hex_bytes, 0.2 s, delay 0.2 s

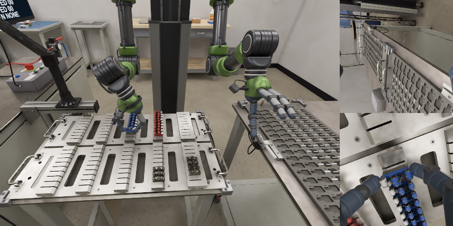R -151 441 481, -13 99 -1, -98 -13 18, 59, tips 0 -27 145, 12 24 150, -12 74 147. L 271 289 334, 6 47 -88, -3 88 47, 126, tips 0 75 145, 12 -74 147, -12 -74 147. Base. Camera 512, 1 61 80, 100 -2 0

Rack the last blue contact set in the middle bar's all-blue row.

7FC8008088008008008ED800800800800800800800800800800800800800800800000800800800800800800800800800800800800
